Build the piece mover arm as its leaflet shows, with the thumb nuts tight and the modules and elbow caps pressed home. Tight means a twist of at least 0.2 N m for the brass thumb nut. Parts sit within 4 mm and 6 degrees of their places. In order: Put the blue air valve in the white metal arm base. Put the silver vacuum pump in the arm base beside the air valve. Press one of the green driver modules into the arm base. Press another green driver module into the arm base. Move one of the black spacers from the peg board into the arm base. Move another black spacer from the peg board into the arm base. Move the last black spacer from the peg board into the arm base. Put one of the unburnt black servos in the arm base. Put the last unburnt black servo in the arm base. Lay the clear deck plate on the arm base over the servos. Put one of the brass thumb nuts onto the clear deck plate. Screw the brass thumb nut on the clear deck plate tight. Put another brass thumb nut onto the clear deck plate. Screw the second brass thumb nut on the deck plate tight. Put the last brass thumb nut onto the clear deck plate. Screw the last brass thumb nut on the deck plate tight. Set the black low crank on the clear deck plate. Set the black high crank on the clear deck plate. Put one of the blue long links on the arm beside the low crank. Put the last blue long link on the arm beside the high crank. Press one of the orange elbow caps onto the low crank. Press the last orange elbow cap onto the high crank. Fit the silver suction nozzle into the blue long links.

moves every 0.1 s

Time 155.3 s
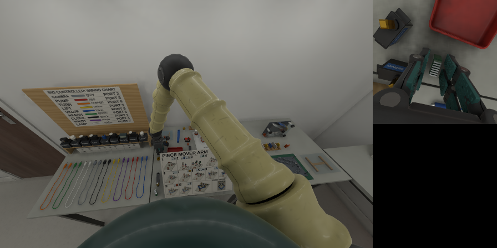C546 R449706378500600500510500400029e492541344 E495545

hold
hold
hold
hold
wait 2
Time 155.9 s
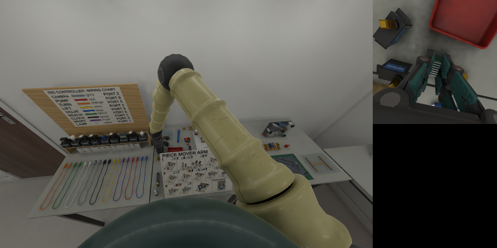C546 R449706378500600500510500400013e492541344 E495545

R500490500e504492500
R501479501
R503467501
R507460501e515467495
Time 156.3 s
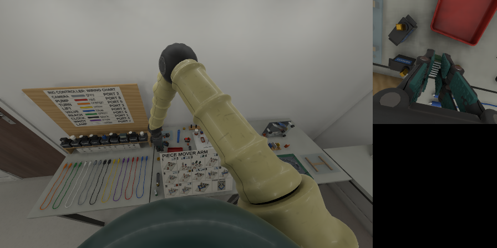C546 R450695379500600500510501400013e494534343 E495545

R514462506500496499500
R522472511499491500500
R526485514499487500500
R529494516500484500500e535497514
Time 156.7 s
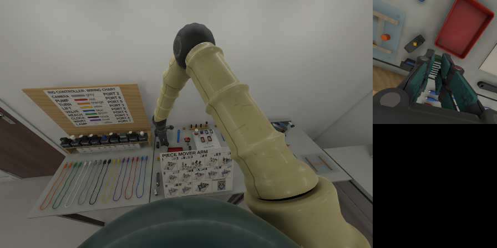C546 R460685384500600500525500403013e505523344 E495545

R529498515500483500500
R528498515500483500500
R528499514500483499500
R528500514500484499500
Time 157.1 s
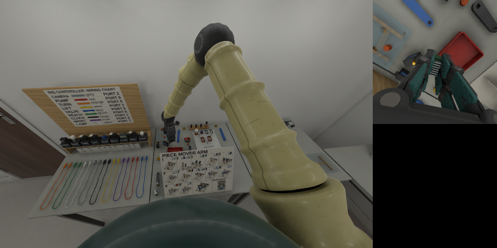C546 R473684391500600500549500413013e520524350 E495545

R529500515500484500500e535505511
R530500516500483500500
R529500516500483500500
R528499515500483500500
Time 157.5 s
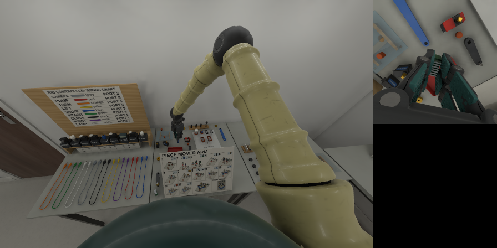C546 R485684398500600500570500429013e535526355 E495545

R528499515500483500500
R528499515500483500500e536507506
R529499516500483500500
R529499517500484500500
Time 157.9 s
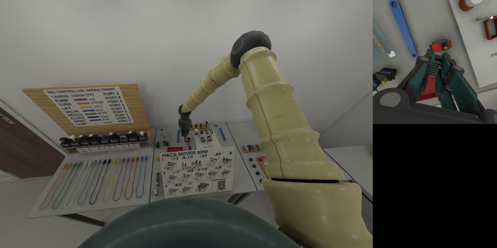C546 R498684405500600500586500450013e551529358 E495545

R528498516500484500500e534509503
R528498515500483500500
R529499515501483500500
R529499516501483500500e532510501
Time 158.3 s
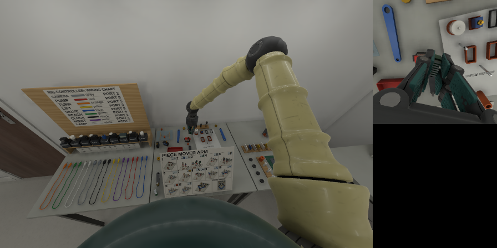C546 R511683412500600500596500474013e565533359 E495545

R528499516500483499500
R529500514500483499500
R528500514500483500500
R528499515500483500500
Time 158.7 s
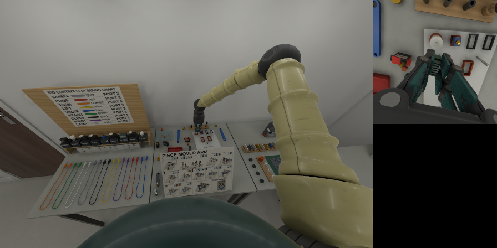C546 R523683419500600500600500500013e579538359 E495545

R528499515500484500500e529513497
R528502515501485500500
R531510516500490500500
R533517517500495500500
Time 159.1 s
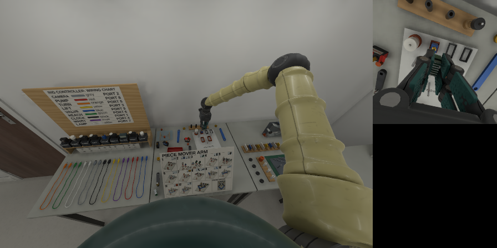C546 R537686427500600499598500519013e590544358 E495545

R526523513
R516525508e506522503
R509522504
R504515503
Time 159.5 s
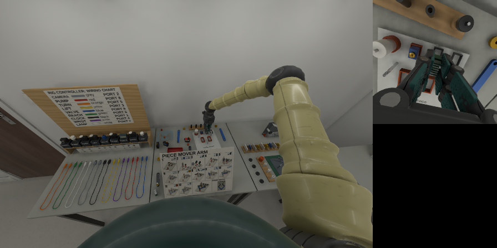C546 R544697430500600499598500519013e593554359 E495545

R501507501
hold
hold
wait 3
R499499500
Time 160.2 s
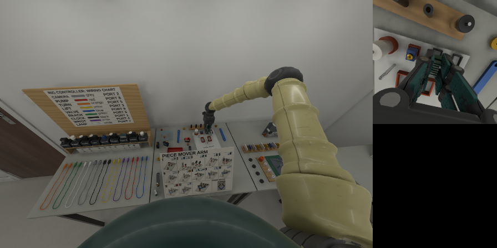C546 R544698430500600500598500519013e593555360 E495545

hold
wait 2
R500501500
R500502500
R500504499
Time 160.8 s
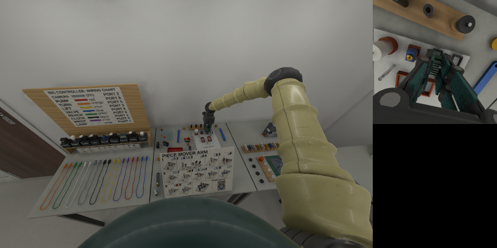C546 R544698430500600500598500519013e592556360 E495545

R500506500
R500506500
R500504500
R500502500
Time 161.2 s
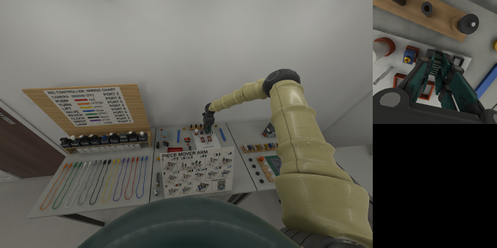C546 R544701430500600500598500519013e592558360 E495545

R500502500
hold
hold
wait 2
R499500499
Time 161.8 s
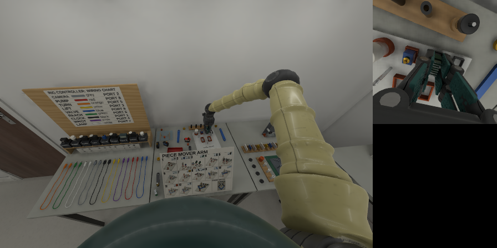C546 R544701431500600500598500519013e592558360 E495545

R499502499
R499503500
R500503500
R500503499
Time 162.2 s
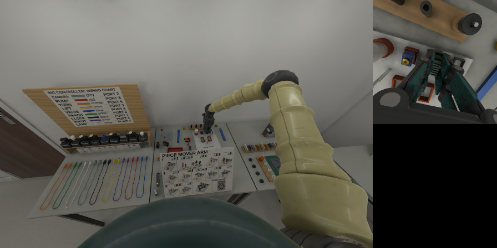C546 R544702431500600500598500519013e591559361 E495545

R499504499
R499504499
R499505499
R499500499
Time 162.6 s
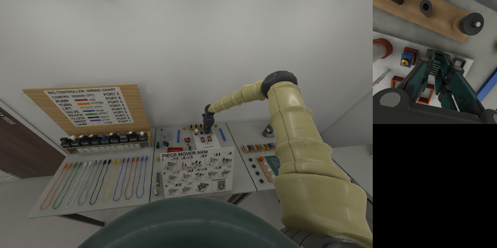C546 R544703431500600500598500519013e591559361 E495545

hold
hold
hold
hold
hold
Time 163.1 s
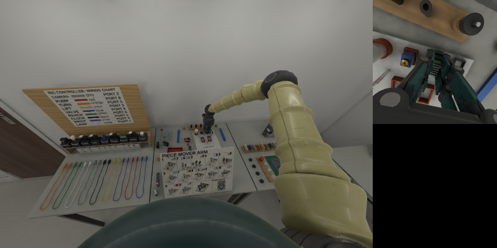C546 R544703430500600500598500519013e591559361 E495545

R499500499
R499502499
R499505499
R499508499
R499509499
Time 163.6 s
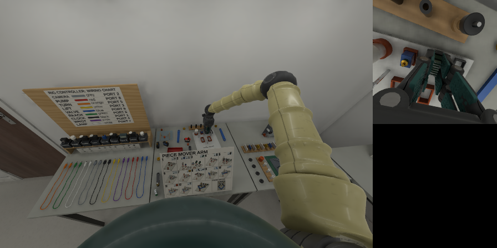C546 R544704431500600500598500519013e590560361 E495545

R499508499
R499508499
R499509499
R499510499
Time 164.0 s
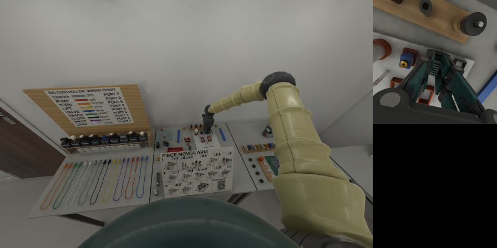C546 R544704431500600500598500519013e590561362 E495545

R499511499
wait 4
R500508498
R500505498500499500515
R500504498
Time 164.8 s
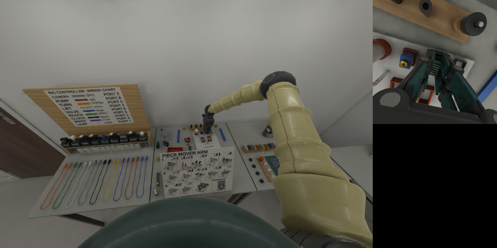C546 R544704431500600500598500519013e590560361 E495545

hold
hold
hold
hold
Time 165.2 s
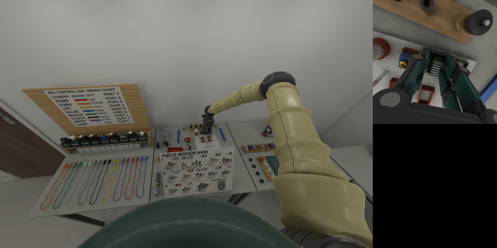C546 R544705430501600500598500520028e590560361 E495545

R500498500
R500493500
R500486500
R500478500
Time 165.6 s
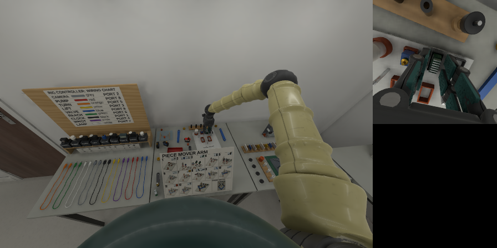C546 R544702430500600500598500520028e590558361 E495545

R500475499
R499483500
hold
hold
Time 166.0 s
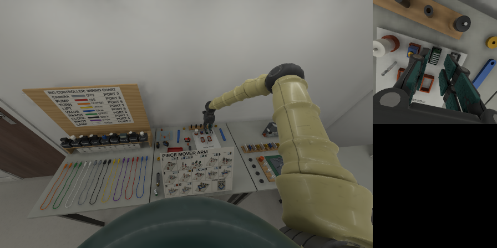C546 R544695431500600500598499520028e592553360 E495545

hold
R499489498e506493497
R496477495
R485472489500499500500
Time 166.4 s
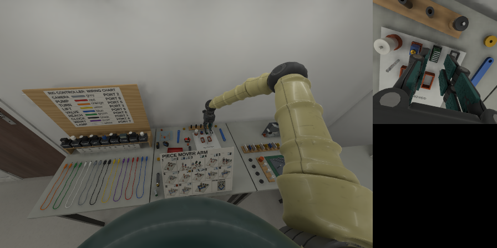C546 R543691429500600500598500520028e593550358 E495545

R473474482
R464481477500499500500e486477498
R461490474500498500500
R460497471
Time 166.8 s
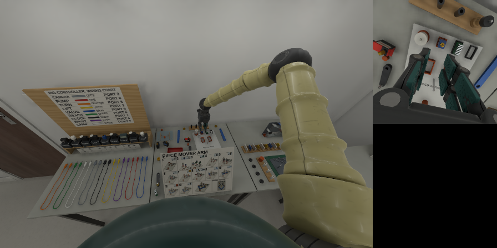C546 R530683420500600501597499522028e587539358 E495545

R459500470499499500500e473488502
R458500471499498500500
R458500472500498500504
R458499472e470491502
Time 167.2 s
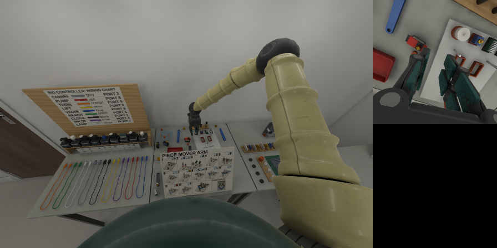C546 R512682407501600501597499525029e572533358 E495545

R459499472500499501500
R460499473499498501497
R459499473
R459500472500498500500e465494499
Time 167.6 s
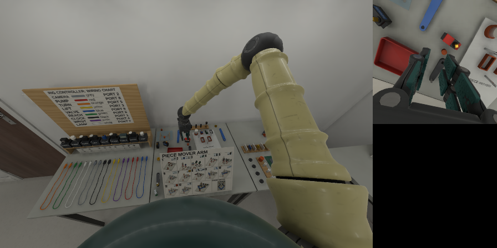C546 R493682394500600500596500527029e558530358 E495545

R460500472
R460501472500499500500
R459501473499498500500e465498496
R459501473
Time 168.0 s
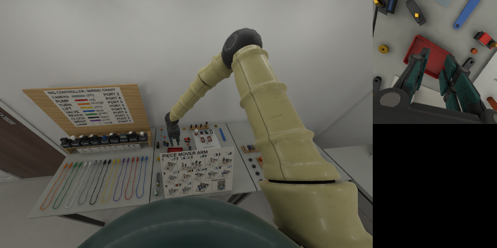C546 R476683382500600500596500529029e541527357 E495545

R459501472500499501504e466499495
R460500472500498501500
R461500472
R461499471500499500500e464499490
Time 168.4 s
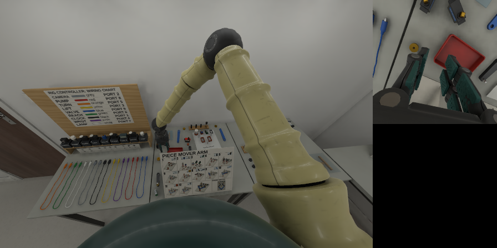C546 R460683371500600500595500531033e526527353 E495545

R461499470500498500500
R465500465
R470500461500499500500e466495486
R478500457500498500503e476497489
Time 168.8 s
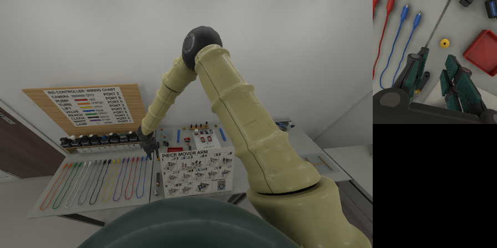C546 R443683354500600500594500533033e510525347 E495545

R486500453e491502497
R496501451500499501495e504508505
R503502451499498501500e510512510
R506504451499498500500e507513508
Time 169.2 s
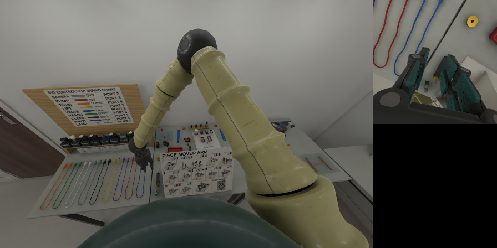C546 R440683335500600501594500535031e509527348 E495545

R507505451e504516508
R509507452500499500500e506521511
R513509458500498500500e505522510
R518514467
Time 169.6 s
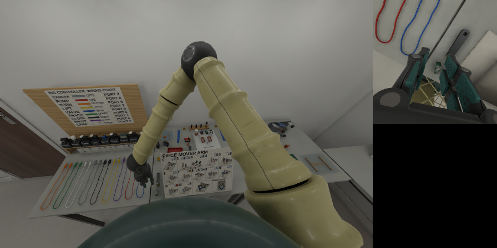C546 R445686312500600501593500538031e510535351 E495545

R520516477499499500500e498511503
R517513487
R512510494
R507506498
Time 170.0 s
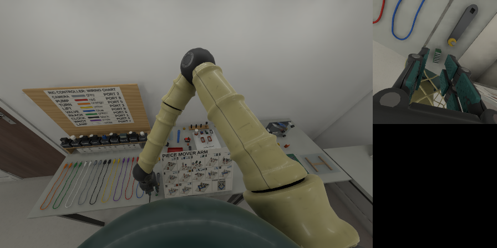C546 R453692305500600500592500538031e509539352 E495545

hold
hold
R499499500
hold
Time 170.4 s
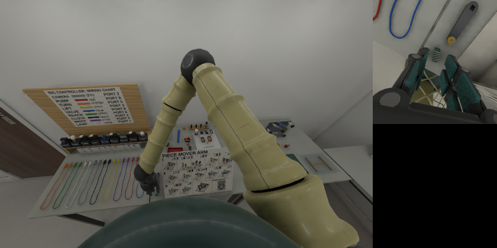C546 R453693305500600500592500538031e510540353 E495545

hold
hold
hold
R500505500500499500500e504510504
R500511500500498500503e506519507
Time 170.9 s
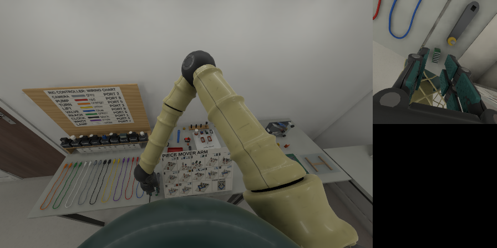C546 R453694305500600500592500539031e510541353 E495545

R501518501500497500500e502523507
R502523501501497500496e503528508
R500522500501497500500
R500519499500497500500
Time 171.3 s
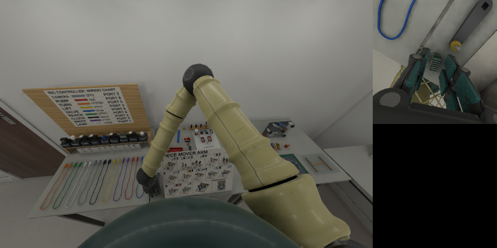C546 R453702306500600500590500543029e511552356 E495545

R500513500500498500500e498513501
R500509500
R500504500500499500500
hold
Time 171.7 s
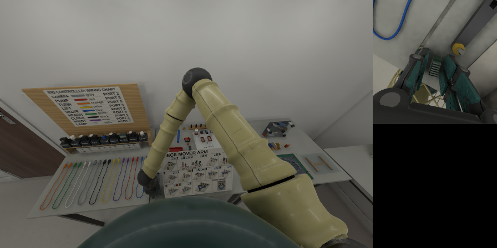C546 R453706305500600500589500545029e510555356 E495545

hold
R500499500500500500471
hold
R500500500
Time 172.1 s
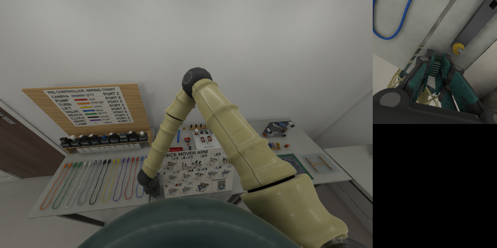C546 R453706306500600500589500545013e510555356 E495545

hold
hold
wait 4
R501501500
hold
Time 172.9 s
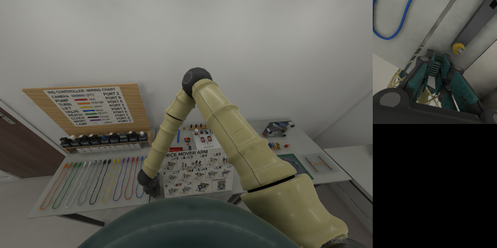C546 R454706306500600500589500545013e510555356 E495545

hold
R500501500
R500499500
R499491500
R498481500
R493469501
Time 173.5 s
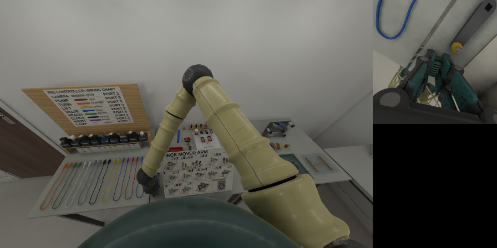C546 R453702306500600500589500545013e511551356 E495545

R487461503e504469495
R481462512
R479470523500500500500e509479498
R482481535
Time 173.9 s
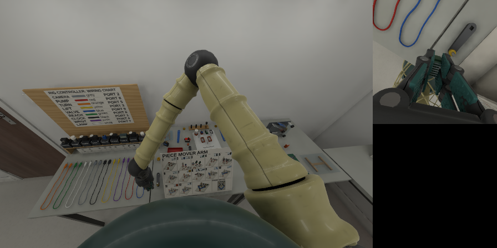C546 R447689310500600500589500545013e513540354 E495545

R487491543e517499505
R491497548
R493499548e518509507
R494500548
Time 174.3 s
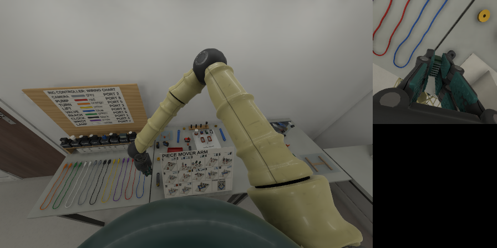C546 R441684331500600500589500545013e521541357 E495545

R496500547e516510507
R502500547501501500500
R510500545e522508507
R521500541501502500500
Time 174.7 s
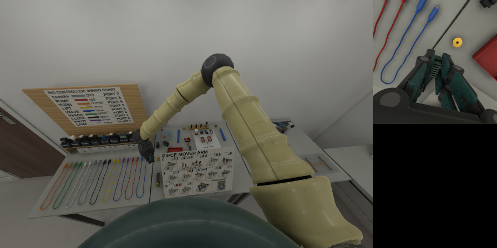C546 R442684352500600500589500545013e530546360 E495545

R530499536500503500500
R536498531500504500500e536498504
R539498528501504500500
R541499527501503500500e538496502
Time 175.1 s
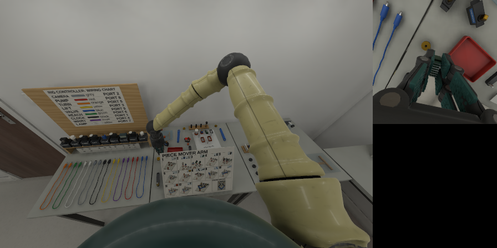C546 R456684367500600500592500540013e544544362 E495545

R542499527500503500500
R542500527500504500500e537499500
R541499526500504499500
R541500526500503499500e534500498
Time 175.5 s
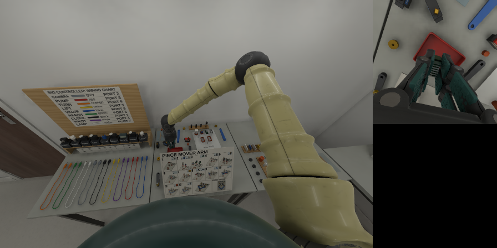C546 R475683379500600500594500535013e561544362 E495545

R539500526500503500500
R540500526500504500500e534502497
R540499526500504500500
R539500526500503499500e530503495
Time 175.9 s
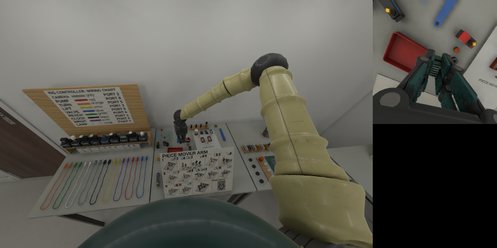C546 R492684391500600500595500530013e576545361 E495545

R538501525501503499500
R539500525501504500500e529504494
R540498527500504500500
R541499526500503500500
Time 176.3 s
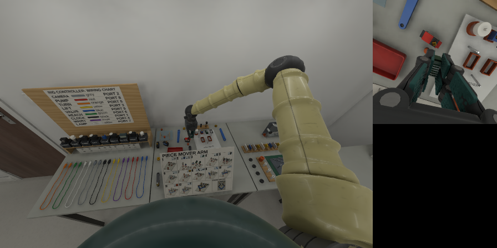C546 R510683403500600500597500525013e589546359 E495545

R541501526500503500500e526507494
R540501526500503499500
R540500525501503499500e523508494
R540500526501502500500
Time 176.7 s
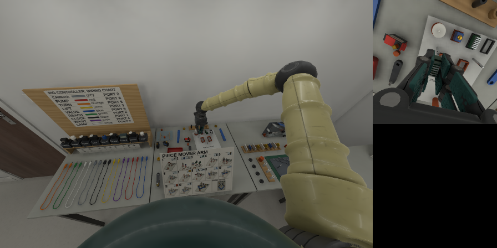C546 R525684413500600500598500521013e600550356 E495545

R539499526
R540500526e518509494
R539501525
R537509524
